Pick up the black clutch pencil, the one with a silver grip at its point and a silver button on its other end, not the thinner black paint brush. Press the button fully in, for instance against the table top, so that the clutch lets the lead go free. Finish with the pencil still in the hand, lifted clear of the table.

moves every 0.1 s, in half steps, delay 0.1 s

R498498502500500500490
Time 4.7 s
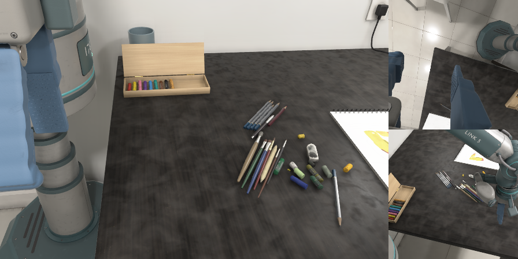C535 R463548316500600500485500599090e428429386

R510500518504496498500
R530506542510490494481
R550510568514484490500
R562516582518480486489
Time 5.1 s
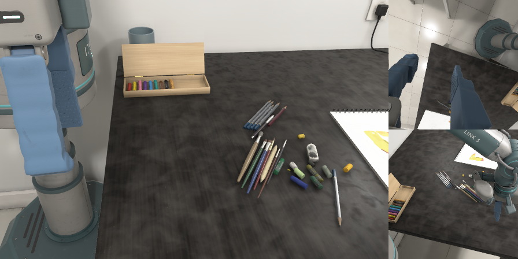C535 R467549321502600504481496598070e429429387

R568520590520478484500
R570522590520478484487
R570524592520478484500
R568526592520480484489
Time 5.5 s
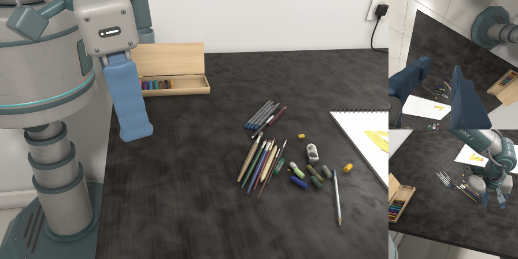C535 R481554339510598518465487593046e434429389

R568528592520480482500
R568528590518482480490
R568532590518482480500
R568532588516482480486
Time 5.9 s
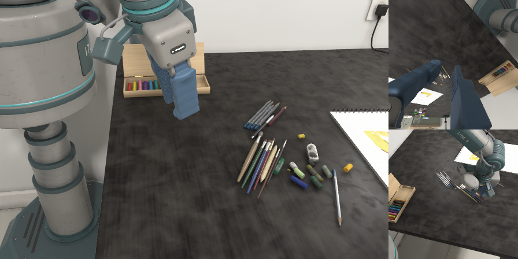C535 R496560357518593532451480585026e441433390

R566536588516482480500
R566536588516484480496
R566538588516486478500
R566540586516486476500
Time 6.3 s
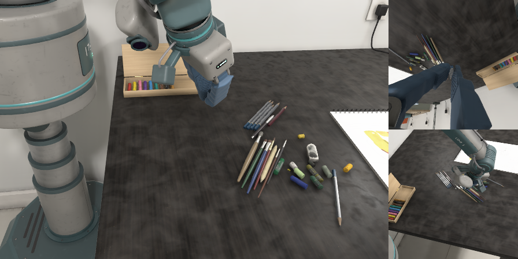C535 R508567372524587543440479577009e450439391

R564542584514486476500
R564544584514486476500
R564546582514486474500
R562550580512488472500
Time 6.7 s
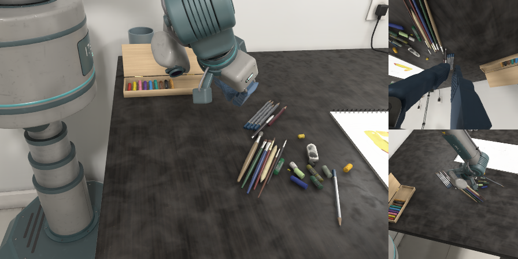C535 R523577391532577555428482567009e460448392

R560554576512490470500
R556556572510490468500
R546552558508492470500
R532544542506496474500
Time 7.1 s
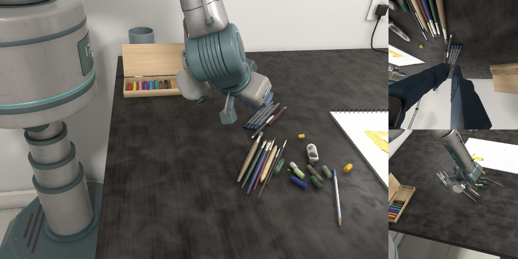C535 R536588406541565564420493559009e470462393

R520538528504498482500
R514542520
R508534514500500496500
hold
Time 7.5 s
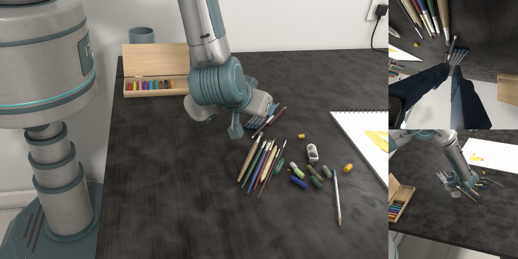C535 R540597412546559566418499557009e475473393

R500500502
R498496500
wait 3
R496496502
R496494502
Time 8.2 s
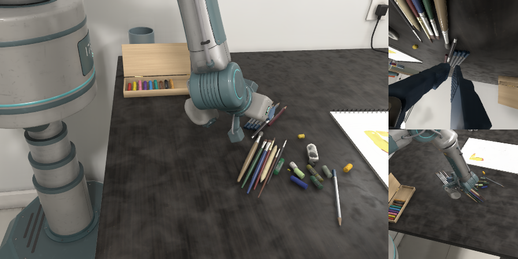C535 R541598412547559566418500558009e476475393

hold
R498496502
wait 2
R510498502
R524502502
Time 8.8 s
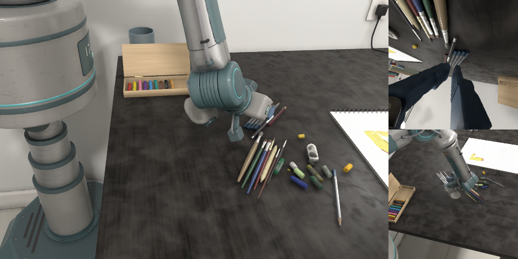C535 R540598412547559566418500558009e476474393

R530508502
R524514502
R514520500
R504524500
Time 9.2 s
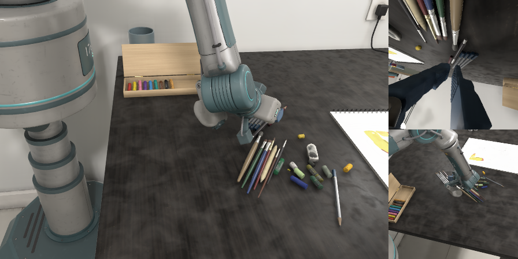C535 R546600412546559566418500557009e478478394

R498524500
R498518500
R498510502
hold
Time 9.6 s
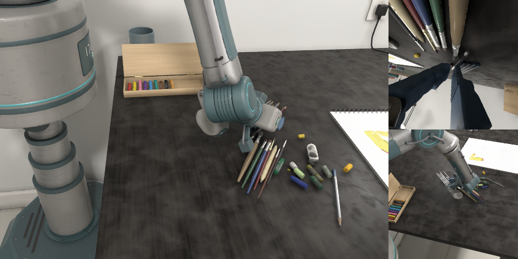C535 R547604412547558566418500557009e479483394

hold
hold
R488506490
R478506476
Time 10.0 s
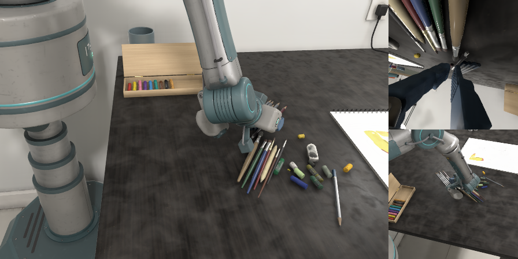C535 R547605412547558566418500558009e479483394

R464508456
R456508444
R450508438
R448508436
